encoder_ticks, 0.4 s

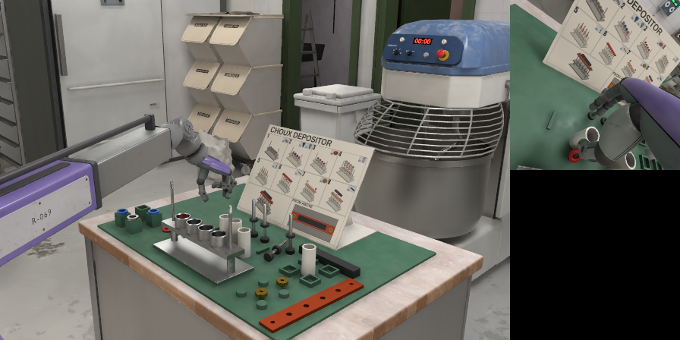R joints -27 92 274 -26 -65 47, 837 325 1037, 0 1 -100, 97 -25 0, 48, tips 15 16 122, 24 79 123, 7 79 123, -8 31 78, -19 33 70. Torso joints 712. Base. Camera -36 -784 1550, 65 70 -30, 74 -68 0
1746,3096,274,1755,1312,2581,48,15,16,122,24,79,123,7,79,123,-8,31,78,-19,33,70,712,0,0,2048

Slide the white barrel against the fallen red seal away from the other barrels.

1770,3074,267,1738,1319,2610,48,15,16,122,24,79,123,7,79,123,-8,31,77,-18,32,70,712,0,0,2048
